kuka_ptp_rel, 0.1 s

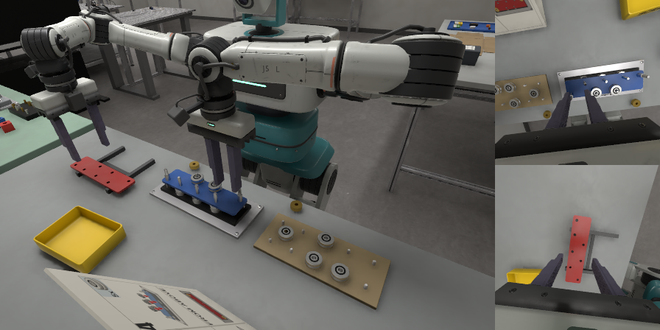R joints 123 57 -111 101 -72 94 -48, 445 -308 100, 0 0 -100, -100 2 0, 72. L joints 114 29 -96 110 113 -89 -101, 374 82 96, -1 1 -100, -1 -100 -1, 36. Torso joints 266. Base. Camera 741 391 492, -66 -46 -60, -54 84 -5

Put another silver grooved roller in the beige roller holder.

L: PTP_REL {A1 0.13, A2 -4.03, A3 0.15, A4 -2.16, A5 0.44, A6 0.68, A7 1.72}
